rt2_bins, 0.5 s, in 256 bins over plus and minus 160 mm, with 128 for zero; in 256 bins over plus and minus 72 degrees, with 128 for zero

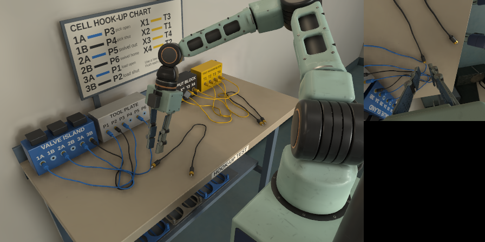R 481 44 82, -3 34 -94, -100 -10 0, 28. Base. Camera -83 446 620, 61 -56 -55, -69 -72 -4

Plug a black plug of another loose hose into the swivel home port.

0 127 127 120 125 128 130 204 128 128 128
